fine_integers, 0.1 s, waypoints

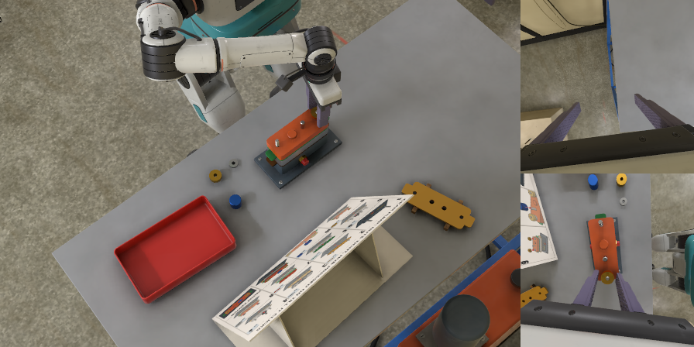R 439 -117 1039, 0 0 -100, -95 30 0, 41. L 493 453 1059, 0 0 -100, 0 -100 0, 128. Base. Camera 1082 -727 2562, -36 24 -90, 65 76 -6
43903,-11700,103870,18530,-25364,44,4075,49342,45298,105864,-31414,-16,-12,12800,0,0,0

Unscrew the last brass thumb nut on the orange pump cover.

43880,-11732,103881,18533,-25371,39,75,49338,45296,105868,-31413,-16,-12,12800,-6,1,6
